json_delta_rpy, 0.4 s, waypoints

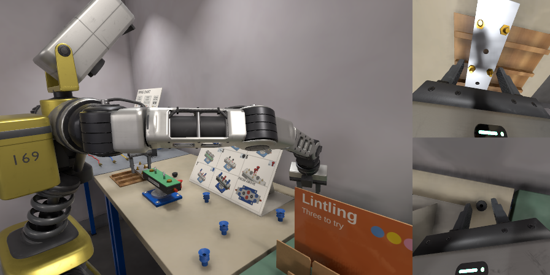R 650 -392 44, 49 13 -86, 26 -97 0, 44. L 429 357 34, 0 0 -100, -98 21 0, 74. Base. Camera -137 -681 405, 70 69 -20, 70 -71 -5

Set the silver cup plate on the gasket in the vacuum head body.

{"right": {"position": {"x": 0.0, "y": -0.1, "z": 0.0}}, "left": {"position": {"x": 0.0, "y": 0.0, "z": 7.0}, "rotation": {"roll": 0.0, "pitch": 0.0, "yaw": -0.4}, "grip": 0.42}, "base": {"forward": -0.1, "left": 0.0, "turn_left": 0.0}}
